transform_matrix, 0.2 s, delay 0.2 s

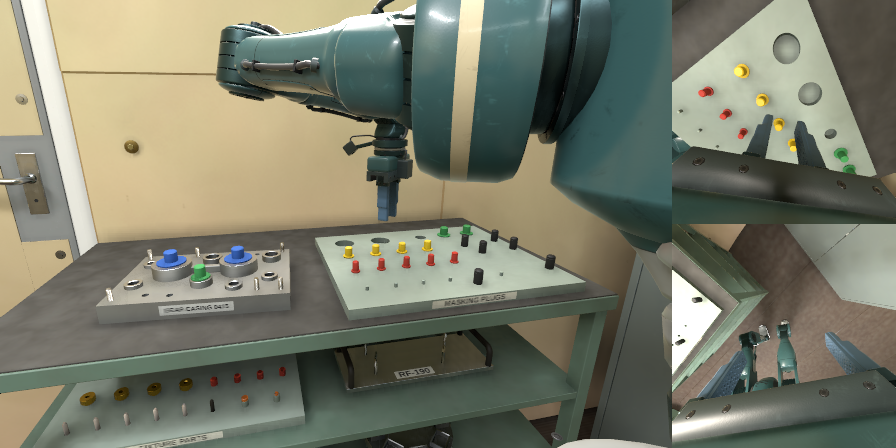R 341 -187 249, 0 0 -100, 0 -100 0, 110. L 446 359 99, -1 0 -100, 98 -21 -1, 31. Base. Camera -270 210 292, 90 33 -29, 34 -94 -1
right matrix: 1.000 -0.001 0.000 0.341 -0.001 -1.000 0.000 -0.187 0.000 0.000 -1.000 0.249; gripper: 0.110
left matrix: 0.212 0.977 -0.006 0.446 0.977 -0.212 0.001 0.359 0.000 -0.006 -1.000 0.099; gripper: 0.031
base: 0.000 0.000 0.000

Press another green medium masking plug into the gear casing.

right matrix: 1.000 -0.001 0.000 0.341 -0.001 -1.000 0.001 -0.187 0.000 -0.001 -1.000 0.248
left matrix: 0.213 0.977 -0.001 0.523 0.977 -0.213 -0.001 0.293 -0.001 -0.001 -1.000 0.097
